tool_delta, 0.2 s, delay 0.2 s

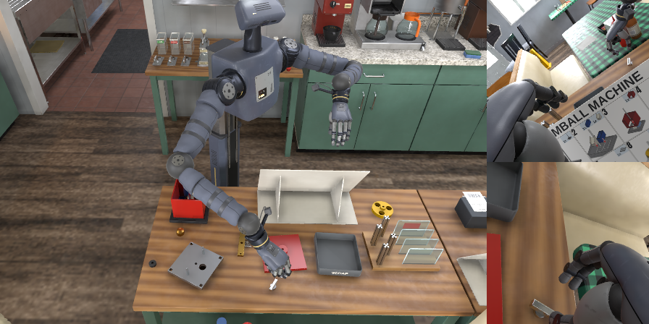R 124 1120 737, 0 100 0, 86 0 -50, 35, tips 15 22 125, 23 72 125, 6 72 125, -10 40 66, -21 39 60. L 361 881 1182, -7 96 -26, 6 26 96, 96, tips 15 12 123, 21 -106 124, 4 -106 125, -13 -107 122, -28 -104 102. Base. Camera 2000, 1 65 76, 100 -1 0

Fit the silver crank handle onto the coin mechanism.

R490501550499500502501t500500500i500500501m500500500r500500500l500500500 B500500500
